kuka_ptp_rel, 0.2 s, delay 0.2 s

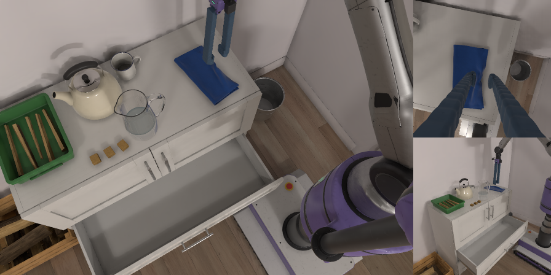R joints -6 44 98 5 38 -3, 755 98 929, 0 5 -100, 9 -99 -5, 43. Torso joints 255. Camera 94 528 2021, 32 -19 -93, -50 -87 1

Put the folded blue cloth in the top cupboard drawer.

PTP_REL {A1 -0.06, A2 0.11, A3 -0.47, A4 -0.08, A5 0.79, A6 0.16}
